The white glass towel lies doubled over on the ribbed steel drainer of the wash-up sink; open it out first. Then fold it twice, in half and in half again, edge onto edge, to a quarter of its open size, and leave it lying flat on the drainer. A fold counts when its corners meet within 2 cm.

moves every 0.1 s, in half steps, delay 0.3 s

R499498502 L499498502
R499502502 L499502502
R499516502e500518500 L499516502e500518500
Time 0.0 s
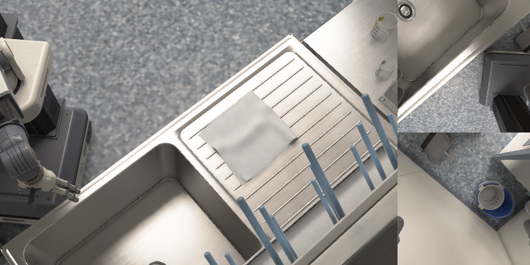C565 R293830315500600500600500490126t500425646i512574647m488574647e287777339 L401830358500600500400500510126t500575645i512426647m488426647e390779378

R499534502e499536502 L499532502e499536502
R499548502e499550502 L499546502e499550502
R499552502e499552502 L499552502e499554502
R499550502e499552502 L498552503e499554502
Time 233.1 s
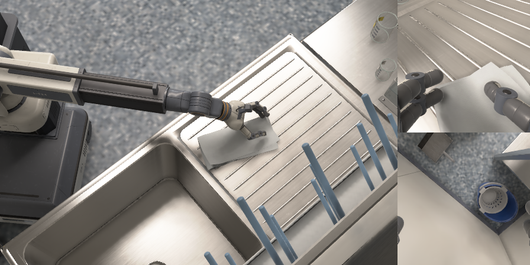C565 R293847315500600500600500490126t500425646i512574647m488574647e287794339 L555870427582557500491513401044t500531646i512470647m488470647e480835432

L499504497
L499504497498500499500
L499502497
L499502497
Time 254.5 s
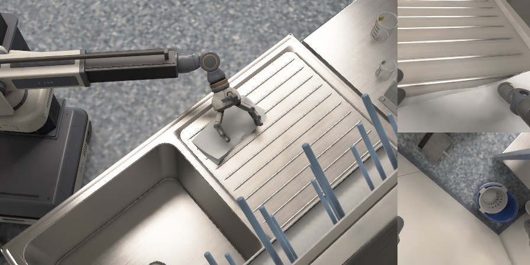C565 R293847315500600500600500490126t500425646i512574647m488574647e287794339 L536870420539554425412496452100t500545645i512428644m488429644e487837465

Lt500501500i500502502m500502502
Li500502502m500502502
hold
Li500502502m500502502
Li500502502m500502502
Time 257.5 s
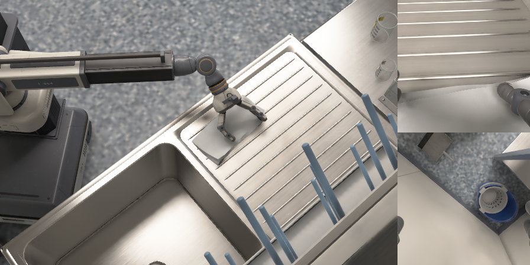C565 R293847315500600500600500490126t500425646i512574647m488574647e287794339 L539872423549557434418505443104t500544644i512424646m488424646e484837463

L497500501
hold
hold
hold
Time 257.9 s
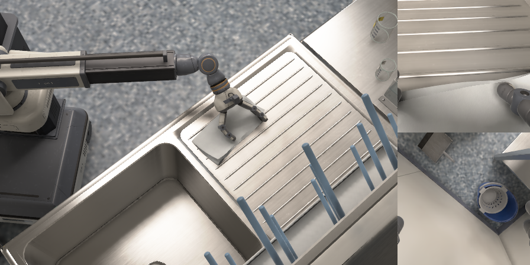C565 R293847315500600500600500490126t500425646i512574647m488574647e287794339 L540874424547557433417504444104t500544644i512424646m488424646e485839464

Lt500508501
Lt500506501
hold
Lt500504501
Lt500505501
Lt500505501
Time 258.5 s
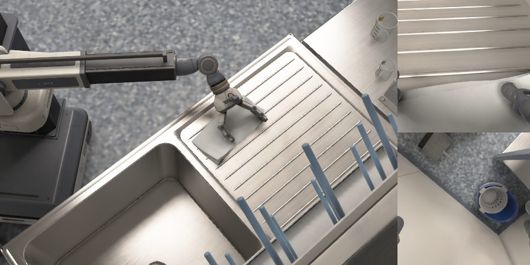C565 R293847315500600500600500490126t500425646i512574647m488574647e287794339 L540874424548557433417504444108t500549645i512424646m488423646e485839464

Lt500505501
Lt500506500
Lt500507500
Lt500507500
Lt500507500
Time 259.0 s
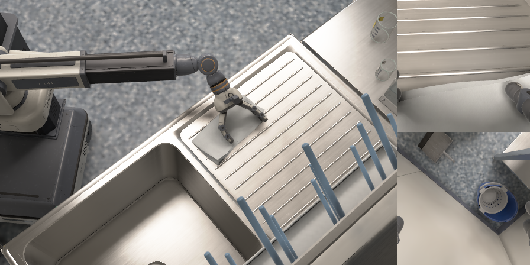C565 R293847315500600500600500490126t500425646i512574647m488574647e287794339 L540874424548557433417504444114t500555646i512424646m488423646e485839464

Lt500507500
L499496502t500507499
L499488502
L497478501
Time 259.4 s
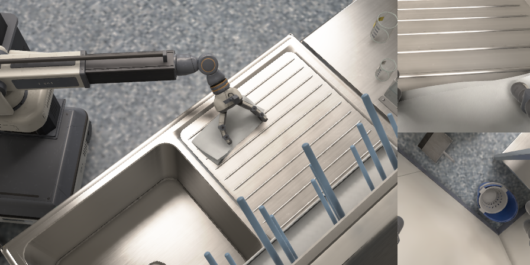C565 R293847315500600500600500490126t500425646i512574647m488574647e287794339 L540874424548557433417504444121t500561646i512424646m488424646e485839464

L495464497501498498500
L489456491504496498500
L476456475511494498500
L460466459517490496500
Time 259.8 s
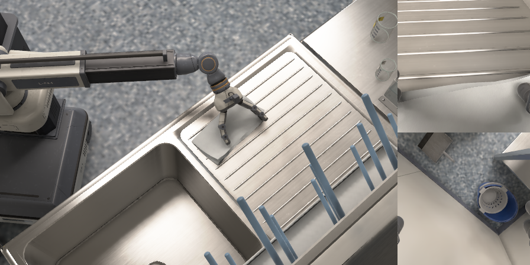C565 R293847315500600500600500490126t500425646i512574647m488574647e287794339 L540872424547557433417504444126t500568646i512424646m488424646e485837464

L450474448523486494500t500499500
L448480445526484493500
L457482453520486494500
L469488468514490497500
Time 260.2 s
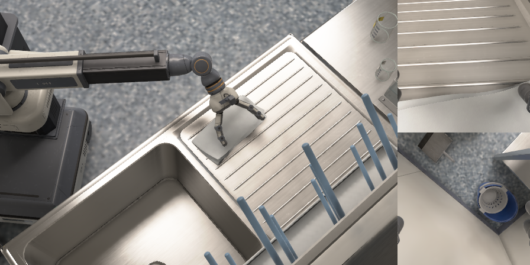C565 R293847315500600500600500490126t500425646i512574647m488574647e287794339 L535865419551561440420509441126t500568646i512424646m488424646e479829457

L484492485507496497500
hold
hold
hold
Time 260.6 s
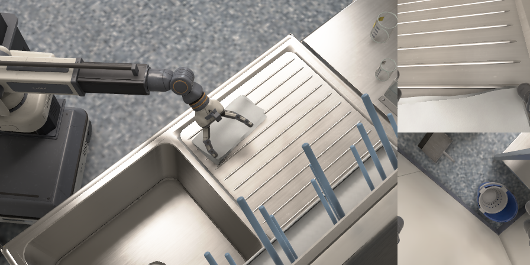C565 R293847315500600500600500490126t500425646i512574647m488574647e287794339 L527862410559567454426521436126t500567646i512424646m488424646e466824442

hold
hold
L498498503
hold
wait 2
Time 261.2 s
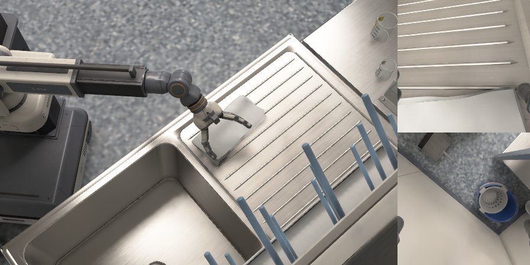C565 R293847315500600500600500490126t500425646i512574647m488574647e287794339 L526862409560566455427523436126t500567646i512424646m488424646e465824441

L502504504
L505512508
L506520509500498500500
L505524508
L502524504
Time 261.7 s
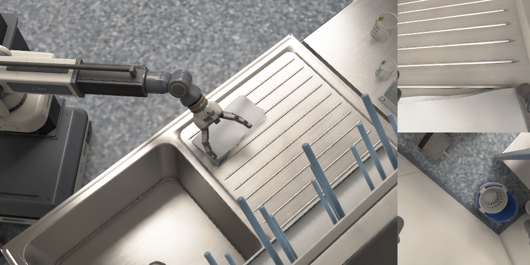C565 R293847315500600500600500490126t500425646i512574647m488574647e287794339 L527863410560567455427523436126t500567646i512424646m488424646e465825441

L499520502
L497514501
L497510501
L497504501
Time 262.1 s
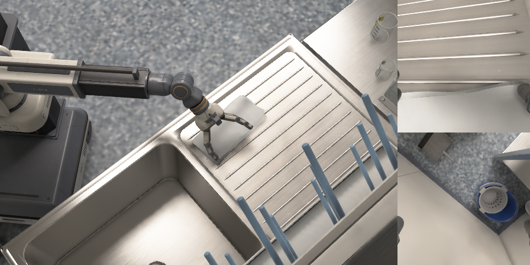C565 R293847315500600500600500490126t500425646i512574647m488574647e287794339 L528869411560567456427522435126t500567646i512424646m488424646e466829442

hold
hold
hold
L499488502t500495500i500510501m500511501
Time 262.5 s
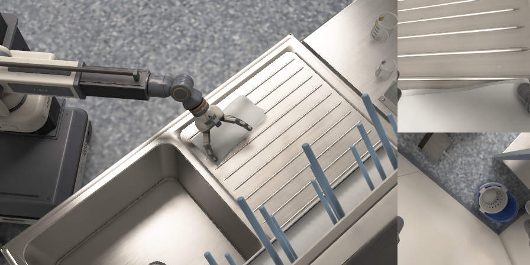C565 R293847315500600500600500490126t500425646i512574647m488574647e287794339 L528871411560567456427523435126t500567646i512424646m488424646e466831442

L499476502t500491500i500514501m500514501
L503464507499498502500m500513500
L508462513496496502500t500494500i500510500m500511500
L521468523490492505500t500496500i500510500m500511500
L532480535483488508500t500497500i500510500m500512500
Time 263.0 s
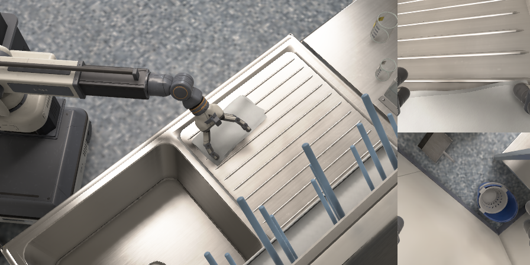C565 R293847315500600500600500490126t500425646i512574647m488574647e287794339 L528868411560567456427522435109t500561646i512435647m488435647e466830442

L540490545479484510500t500496500i500510500m500511500
L543494547476482511500t500494500i500509500m500504500
L545496548476480511500t500493500i500503500m500505500
L545496548476482511500t500493500i500504500
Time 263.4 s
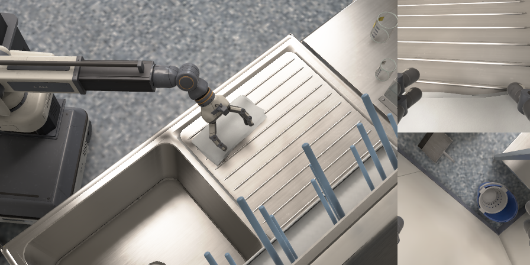C565 R293847315500600500600500490126t500425646i512574647m488574647e287794339 L533863417560566454431513429092t500556646i512446647m488448647e471825446

L543496547477482509500t500502500i500501500m500503500
L542498546477482509500t500499500i500505500m500505500
L537502543480486509500t500498500i500502500m500501500
L530506541481488507500t500497500m500502500
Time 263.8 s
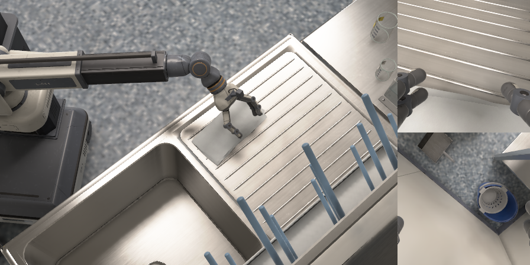C565 R293847315500600500600500490126t500425646i512574647m488574647e287794339 L543863426561563451441495420079t500549646i512452647m488453647e480826456

L528508537483490504500t500497500m500499500
L523510534485490505500i500502500m500501500
L518508528488492504500t500495500i500505500m500504500
L510504518492496502500t500499500i500499500m500499500
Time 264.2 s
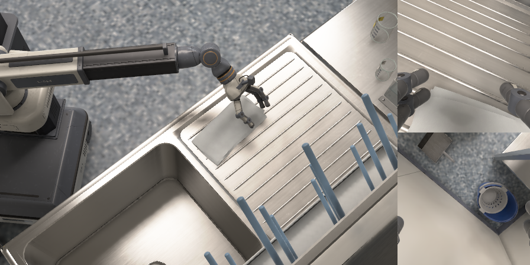C565 R293847315500600500600500490126t500425646i512574647m488574647e287794339 L551864435562559448450480416076t500548646i512455647m488456647e487829464

L503500509496498499500
hold
L499496502
hold
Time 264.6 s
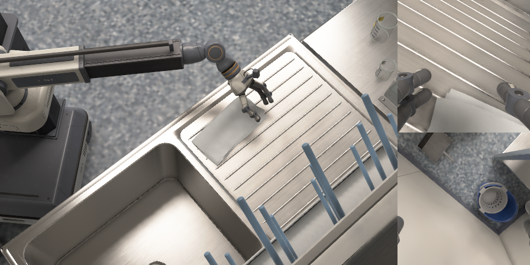C565 R293847315500600500600500490126t500425646i512574647m488574647e287794339 L555866439563557447454472416071t500545646i512457647m488457647e491832470

hold
hold
hold
L498494499
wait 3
L497502501500498500500
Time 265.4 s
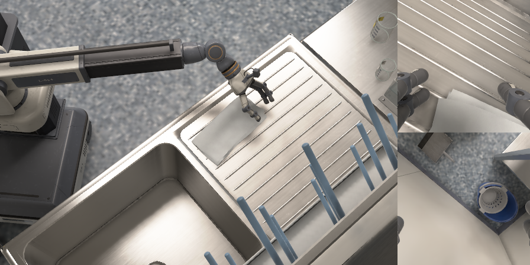C565 R293847315500600500600500490126t500425646i512574647m488574647e287794339 L555866440563556447454472416074t500546646i512454647m488455647e491832471

L497508498501496498500
L495514497503494499500
L494518494503494499500
L495514492501494498500
L495508490
